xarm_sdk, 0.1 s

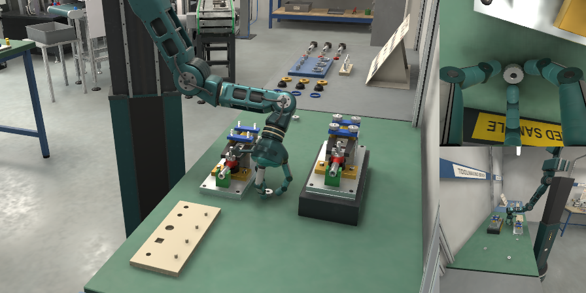R 289 326 18, 0 0 -100, -73 69 0, 36, tips 0 -26 152, 23 13 152, -23 13 152. Base. Camera 1401 36 699, -89 12 -43, 15 99 -2
arm.set_servo_cartesian([289.0, 325.6, 17.7, -179.9, 0.0, -133.3])
arm.set_gripper_position(206)
arm.move_thumb(0.0, -26.5, 152.0)
arm.move_index(22.6, 13.0, 152.3)
arm.move_middle(-22.5, 13.0, 152.0)
base.move(0.0, 0.0, 0.0)

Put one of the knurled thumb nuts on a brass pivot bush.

arm.set_servo_cartesian([288.7, 325.5, 15.2, -179.9, 0.1, -133.3])
arm.set_gripper_position(208)
arm.move_thumb(0.0, -26.6, 152.0)
arm.move_index(22.7, 13.4, 152.4)
arm.move_middle(-22.6, 13.3, 152.1)
